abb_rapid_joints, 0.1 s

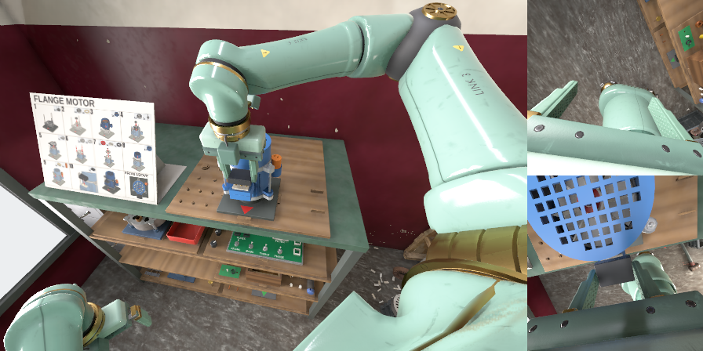R joints 128 40 -108 116 -109 103 -96, 451 -181 1035, 9 -10 -99, -70 -71 1, 51. L joints 14 -2 -8 112 69 -160 78, 402 192 748, 0 0 -100, 0 -100 0, 110. Torso joints 282. Base. Head -34 43. Camera 159 -46 1323, 61 -41 -68, -56 -83 0
T_ROB_R: MoveAbsJ [127.9,40.3,-108.3,115.8,-109.5,103.0,-96.4], vmax, fine, tool0;
T_ROB_R: g_MoveTo 51.0;
T_ROB_L: MoveAbsJ [14.3,-1.5,-8.3,112.2,69.3,-159.7,78.2], vmax, fine, tool0;
T_ROB_L: g_MoveTo 110.0;
Set_torso [282.4];
Set_base [0.0,0.0,0.0];
Set_head [-34.0,42.5];

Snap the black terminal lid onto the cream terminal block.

T_ROB_R: MoveAbsJ [127.6,40.1,-108.4,114.7,-109.7,102.7,-97.1], vmax, fine, tool0;
T_ROB_R: g_MoveTo 40.5;
T_ROB_L: MoveAbsJ [14.3,-1.5,-8.2,112.1,69.3,-159.6,78.2], vmax, fine, tool0;
